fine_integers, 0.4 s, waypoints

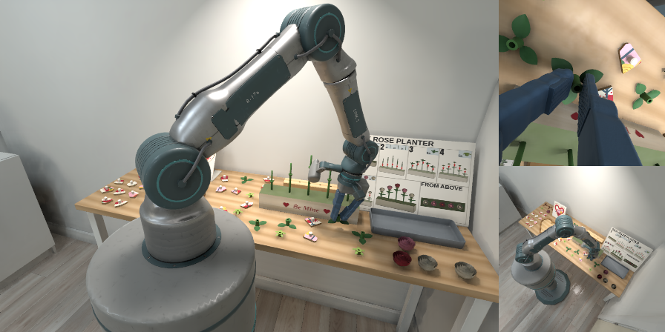R 414 -354 69, -2 17 -99, -14 98 17, 13. Base. Camera -380 -281 600, 87 25 -41, 27 -96 -2
41376,-35370,6857,2149,-31140,-2613,1250,0,0,0

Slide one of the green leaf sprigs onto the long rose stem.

44499,-32206,22439,8965,-29464,-2668,1,11,-15,0
